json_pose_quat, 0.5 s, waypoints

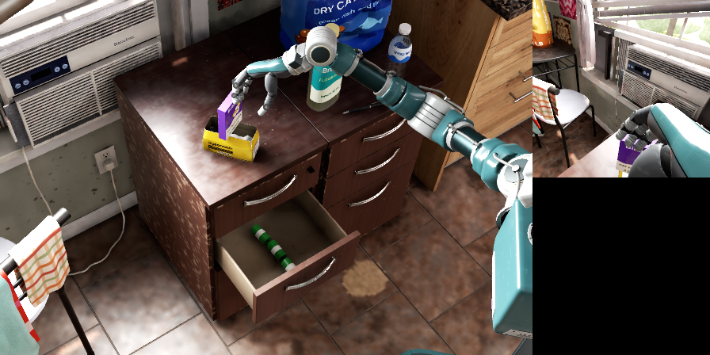R 669 -385 570, 23 47 -85, 95 -30 9, 51, tips 15 14 124, 22 79 125, 4 79 125, -12 80 122, -28 82 109. Camera 450 763 1855, 9 -59 -80, -98 -18 3
{"arm": {"position": [0.669, -0.385, 0.570], "rotation": [0.124, -0.769, -0.577, -0.244], "gripper": 0.051, "thumb": [0.015, 0.014, 0.124], "index": [0.022, 0.079, 0.125], "middle": [0.004, 0.079, 0.125], "ring": [-0.012, 0.080, 0.122], "little": [-0.028, 0.082, 0.109]}}

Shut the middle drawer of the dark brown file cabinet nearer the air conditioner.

{"arm": {"position": [0.578, -0.315, 0.457], "rotation": [-0.023, -0.852, -0.518, -0.075]}}
